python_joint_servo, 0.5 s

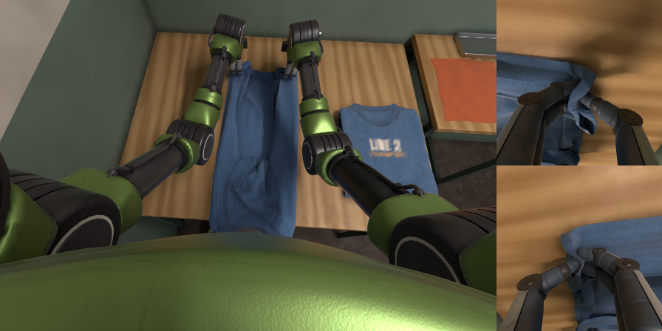R joints -11 35 70 -7 -64 -166, 737 -104 34, 2 4 -100, -100 3 -2, 0, tips 0 -5 142, 12 6 144, -12 7 144. L joints -12 36 68 -8 -64 -165, 740 92 36, 2 -3 -100, 100 3 2, 0, tips 0 8 143, 12 -8 145, -12 -7 145. Torso joints 548. Base. Camera 90 4 727, 34 3 -94, 7 -100 0
right.servo_j([-0.188, 0.616, 1.216, -0.127, -1.119, -2.898])
right.gripper.move(0.000)
right.move_thumb(0.000, -0.005, 0.142)
right.move_index(0.012, 0.006, 0.144)
right.move_middle(-0.012, 0.007, 0.144)
left.servo_j([-0.209, 0.635, 1.188, -0.145, -1.114, -2.876])
left.gripper.move(0.000)
left.move_thumb(0.000, 0.008, 0.143)
left.move_index(0.012, -0.008, 0.145)
left.move_middle(-0.012, -0.007, 0.145)
torso.move(0.548)
base.move(0.000, 0.000, 0.000)

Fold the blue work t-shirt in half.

right.servo_j([-0.192, 0.595, 1.258, -0.153, -1.078, -2.879])
right.move_thumb(0.000, 0.012, 0.132)
right.move_index(0.012, -0.006, 0.138)
right.move_middle(-0.012, -0.007, 0.137)
left.servo_j([-0.211, 0.613, 1.229, -0.166, -1.072, -2.858])
left.move_thumb(0.000, -0.012, 0.132)
left.move_index(0.012, 0.008, 0.137)
left.move_middle(-0.012, 0.009, 0.137)
